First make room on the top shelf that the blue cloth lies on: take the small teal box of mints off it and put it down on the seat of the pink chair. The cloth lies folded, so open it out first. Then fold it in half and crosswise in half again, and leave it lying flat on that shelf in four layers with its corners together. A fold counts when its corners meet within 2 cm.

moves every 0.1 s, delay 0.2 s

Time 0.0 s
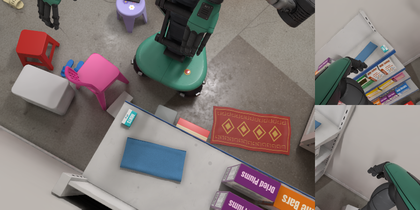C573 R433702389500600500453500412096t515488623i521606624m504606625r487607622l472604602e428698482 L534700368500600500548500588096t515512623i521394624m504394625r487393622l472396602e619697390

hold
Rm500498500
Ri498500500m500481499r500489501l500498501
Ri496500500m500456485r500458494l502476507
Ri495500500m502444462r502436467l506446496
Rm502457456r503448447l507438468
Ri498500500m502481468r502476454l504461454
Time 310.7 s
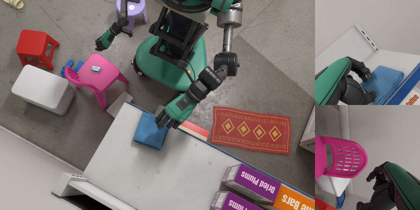C573 R421901466423561518477500403034t515513625i515580626m507543574r490540566l479539560e468816547 L510747308467590471567544560028t515475624i524431625m506431625r490460566l479461560e578777377

L480502485
L482502487
L489501493
L496500498
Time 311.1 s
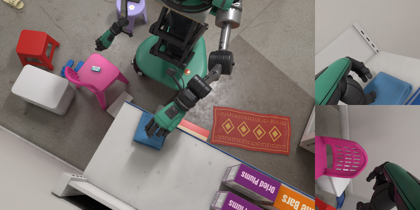C573 R421901466423561518477500403034t515513625i515580626m507543574r490540566l479539560e468816547 L502747302467590471567543560029t515475624i523431625m506431625r490460566l479461560e573773377

hold
hold
L501501500
L500503500
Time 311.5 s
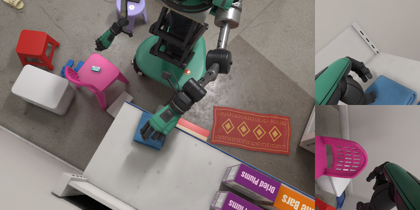C573 R421901466423561518477500403034t515513625i515580626m507543574r490540566l479539560e468816547 L499748301467590471567544560029t515475624i523431625m506431625r490460566l479461560e571771377

L500504500
L500504500
L501504500
L500505500
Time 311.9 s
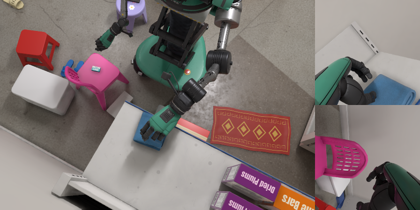C573 R421901466423561518477500403034t515513625i515580626m507543574r490540566l479539560e468816547 L499749300467590471567544560029t515475624i523431625m506431625r490460566l479461560e571772377

L500505500
L500504500
L500504500
L500505501
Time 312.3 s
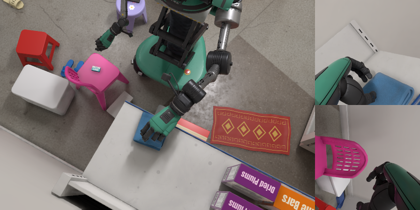C573 R421901466423561518477500403034t515513625i515580626m507543574r490540566l479539560e468816547 L500751300467590471567544560029t515475624i523431625m506431625r490460566l479461560e572774377

L500505501
L500505500
L500504500
L500503500
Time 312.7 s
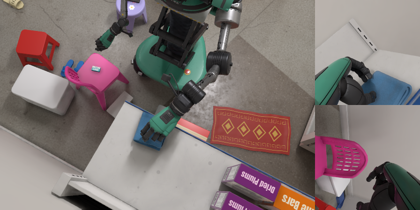C573 R421901466423561518477500403034t515513625i515580626m507543574r490540566l479539560e468816547 L500754300467590471567544560028t515475624i523431625m506431625r490460566l479461560e572776377

Lt500501500
L500499500
hold
Lt500502501
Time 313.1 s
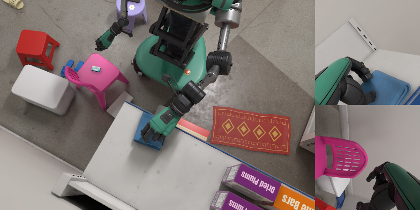C573 R421901466423561518477500403034t515513625i515580626m507543574r490540566l479539560e468816547 L500754301467590471567544560028t515474624i523431625m506431625r490460566l479461560e572776377

hold
Lt500502501
hold
L500501499
L499501498t500503500
L499501497
L498501496
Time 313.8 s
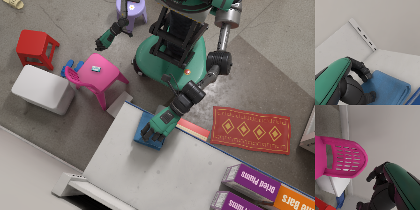C573 R421901466423561518477500403034t515513625i515580626m507543574r490540566l479539560e468816547 L500754300467590471567544560028t515475625i523431625m506431625r490460566l479461560e572776377

L497501495
L497500494
L497501493t500501500
L497501493
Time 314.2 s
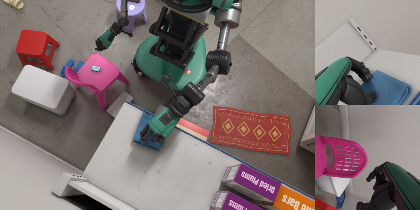C573 R421901466423561518477500403034t515513625i515580626m507543574r490540566l479539560e468816547 L499754299467590471567544560030t515476624i523431625m506431625r490460566l479461560e571774377

L497501494
L498501495t499500500
L498500497
L499501498
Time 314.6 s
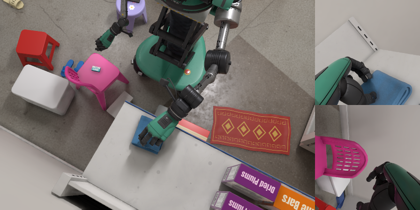C573 R421901466423561518477500403034t515513625i515580626m507543574r490540566l479539560e468816547 L498754297467590471567544560030t515476624i523431625m506431625r490460566l479461560e570773377

L499501498
hold
hold
Lt500501501
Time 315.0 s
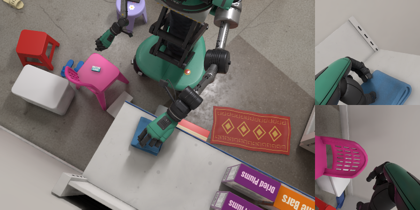C573 R421901466423561518477500403034t515513625i515580626m507543574r490540566l479539560e468816547 L497754296467590471567544560029t515475624i523431625m506431625r490460566l479461560e569772377

hold
L500495500
L500487500
L504481502500499500500
L513481506500498500500
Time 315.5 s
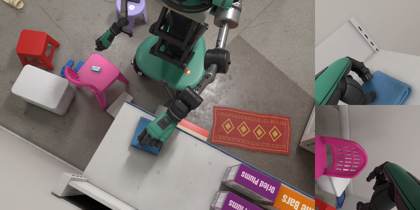C573 R421901466423561518477500403034t515513625i515580626m507543574r490540566l479539560e468816547 L497753296467590471567544560029t515475625i523431625m506431625r490460566l479461560e569771377

L524485510499495500500t500499499
L534492514499493500500
L540495517500492500500
L542496519501491500500
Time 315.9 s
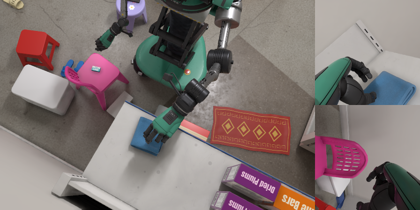C573 R421901466423561518477500403034t515513625i515580626m507543574r490540566l479539560e468816547 L504746299469590468564544563029t515475625i523431625m506431625r490460566l479461560e572770377

L541496519501491500500
L541496519501492500500
L537496517501493500500
L529497513501494499500
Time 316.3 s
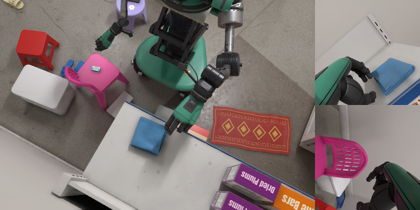C573 R421901466423561518477500403034t515513625i515580626m507543574r490540566l479539560e468816547 L522744306472589465555545571028t515475624i523431625m506431625r490460566l479461560e583778376

L519498508500496499500
hold
hold
L500500500501500500500
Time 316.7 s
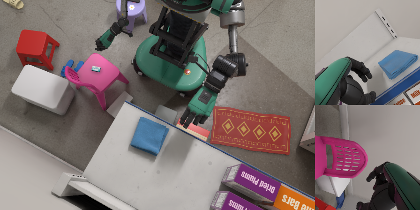C573 R421901466423561518477500403034t515513625i515580626m507543574r490540566l479539560e468816547 L533743311475589462549545574028t515475624i523431625m506431625r490460566l479461560e590782377

hold
L494500498
L483500493500501500500
L471501488500502500500
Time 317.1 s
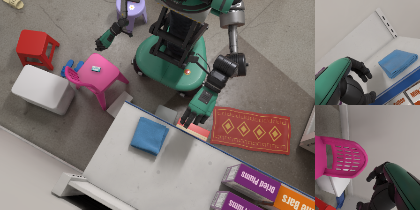C573 R421901466423561518477500403034t515513625i515580626m507543574r490540566l479539560e468816547 L533743311475590463549544575028t515475624i523431625m506431625r490460566l479461560e590782377

L461501484500503500500
L459502484500503500500
L465504486500502500500
L475509490500501500500
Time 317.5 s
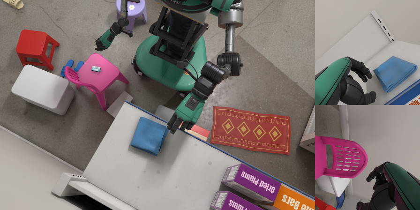C573 R421901466423561518477500403034t515513625i515580626m507543574r490540566l479539560e468816547 L517744304475590465552543573028t515475624i523431625m506431625r490460566l479461560e580777376

L485514494
L493513497
L498507500
hold
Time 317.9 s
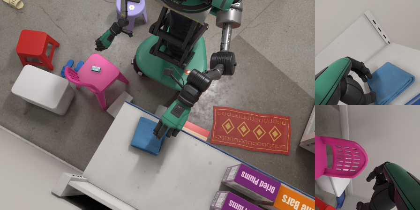C573 R421901466423561518477500403034t515513625i515580626m507543574r490540566l479539560e468816547 L510748301475590465553543573028t515475624i523431625m506431625r490460566l479461560e576776377

hold
L500500500
L500501500
L500503500
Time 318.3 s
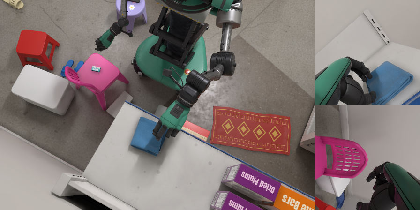C573 R421901466423561518477500403034t515513625i515580626m507543574r490540566l479539560e468816547 L510749302474590465553543573028t515475624i523431625m506431625r490460566l479461560e577777377

L500504500500501500500
L500504500
L500504500
L499504500499500500500
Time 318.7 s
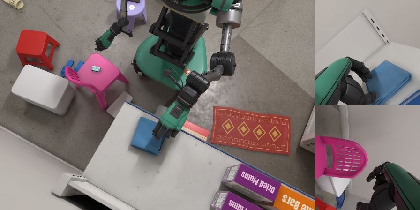C573 R421901466423561518477500403034t515513625i515580626m507543574r490540566l479539560e468816547 L509750301474590465554543572028t515475624i523431625m506431625r490460566l479461560e577778377

L500504500
L500504500
L500505500
L500506500
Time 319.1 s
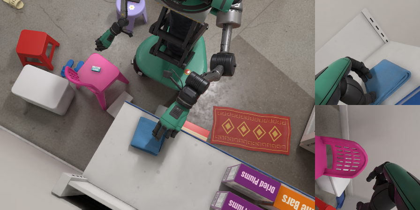C573 R421901466423561518477500403034t515513625i515580626m507543574r490540566l479539560e468816547 L509752301474590464554544572028t515475624i523431625m506431625r490460566l479461560e577780377

L500506500
L500506500
L500505500t501502501
L500499499
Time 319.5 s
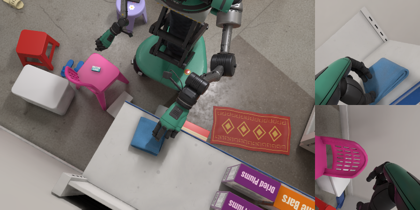C573 R421901466423561518477500403034t515513625i515580626m507543574r490540566l479539560e468816547 L509754302474590464554544572027t514474624i523431625m506431625r490460566l479461560e578781378

Lt501504501
hold
hold
Lt501503501
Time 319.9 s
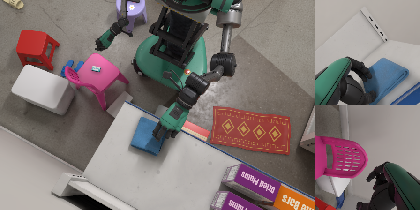C573 R421901466423561518477500403034t515513625i515580626m507543574r490540566l479539560e468816547 L509754302474590465554544572028t515474624i523431625m506431625r490460566l479461560e578781378

hold
L500499500t501504501
L500492500
L500485500
L503482501t500503500
L510483504500499500500t499500499
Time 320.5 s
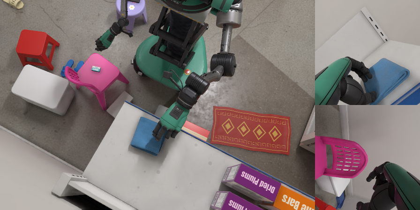C573 R421901466423561518477500403034t515513625i515580626m507543574r490540566l479539560e468816547 L509753301474590465554544572029t516475625i523431625m506431625r490460566l479461560e578780377

L522487509t499498499
L532491514500498500500
L539493516500497500500t500498500
L540493516501497500500
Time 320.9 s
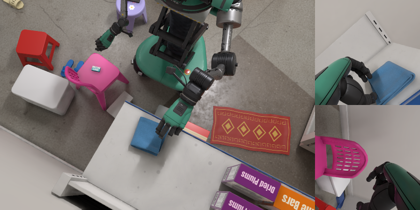C573 R421901466423561518477500403034t515513625i515580626m507543574r490540566l479539560e468816547 L514746303474590464553544573031t515477624i523431625m506431625r490460566l479461560e579777377

L534494513501498500500
L524496509
L512499505
hold
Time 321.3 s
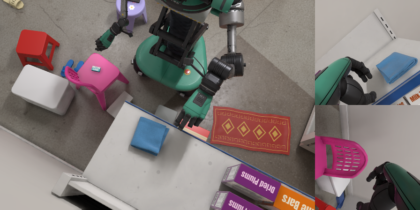C573 R421901466423561518477500403034t515513625i515580626m507543574r490540566l479539560e468816547 L530743309475590463550544575029t515475624i523431625m506431625r490460566l479461560e588781377

L500500500500499500500
hold
hold
hold
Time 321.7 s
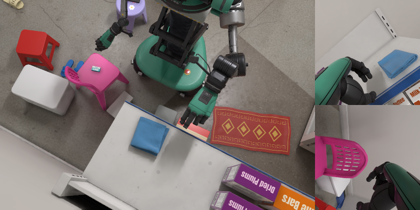C573 R421901466423561518477500403034t515513625i515580626m507543574r490540566l479539560e468816547 L533743310476590463549544575029t515475624i523431625m506431625r490460566l479461560e590782377

hold
hold
hold
hold
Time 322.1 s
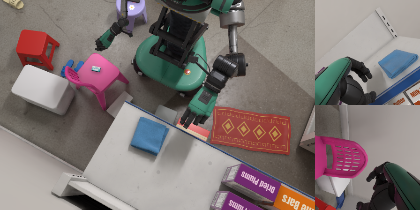C573 R421901466423561518477500403034t515513625i515580626m507543574r490540566l479539560e468816547 L533743310476590463549544575029t515475624i523431625m506431625r490460566l479461560e590782377

hold
hold
hold
hold
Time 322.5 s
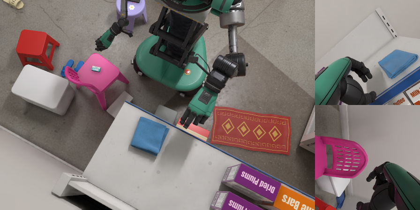C573 R421901466423561518477500403034t515513625i515580626m507543574r490540566l479539560e468816547 L533743310476590463549544575029t515475624i523431625m506431625r490460566l479461560e590782377

done
